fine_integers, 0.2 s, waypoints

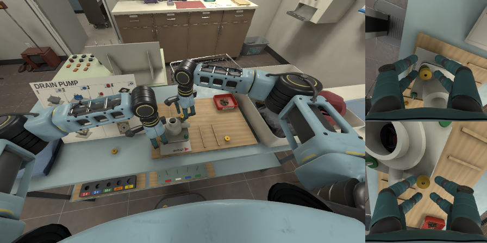R 496 -77 120, 0 1 -100, 94 34 0, 33, tips 19 -26 131, 19 24 131, -19 15 128, -19 -16 129. L 377 57 120, 0 -1 -100, 94 34 0, 32, tips 19 24 131, 19 -23 130, -19 -25 131, -19 25 131. Base. Head -9 54. Camera 126 -10 582, 57 -9 -82, -15 -99 0
49591,-7676,12049,-18066,-25646,-99,3347,1859,-2578,13058,1857,2388,13083,-1857,1512,12830,-1857,-1559,12864,37678,5717,11979,18072,25654,-63,3150,1857,2440,13116,1857,-2330,13049,-1857,-2509,13107,-1857,2499,13124,0,0,0,-1515,9506

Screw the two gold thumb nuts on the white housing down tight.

50519,-6991,11989,-9008,-30100,-128,3706,1828,-2748,13056,1857,2480,13073,-1857,2346,13060,-1857,-2347,13092,36660,4973,12033,8867,30101,-46,3333,1857,2458,13088,1857,-2478,13071,-1857,-2639,13146,-1857,2628,13157,25,-11,-3,-1518,9503
